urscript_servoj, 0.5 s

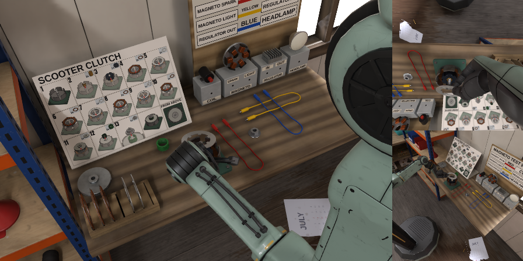R joints 0 -9 106 -23 -65 -122, 536 -128 125, 67 -70 -26, -2 34 -94, 0, tips 19 49 148, 23 64 150, 8 54 76, -14 52 67. Torso joints 833. Camera 29 248 856, 56 -41 -72, -64 -76 -6
servoj([-0.0071, -0.1507, 1.8468, -0.4032, -1.1383, -2.1277])
rq_move(255)
set_thumb([0.019, 0.049, 0.148])
set_index([0.023, 0.064, 0.150])
set_middle([0.008, 0.054, 0.076])
set_ring([-0.014, 0.052, 0.067])
set_torso([0.833])

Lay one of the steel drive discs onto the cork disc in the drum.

servoj([-0.0376, -0.1660, 1.7128, -0.5209, -0.9861, -2.0572])
set_thumb([0.023, 0.063, 0.143])
set_index([0.025, 0.050, 0.144])
set_ring([-0.014, 0.052, 0.068])
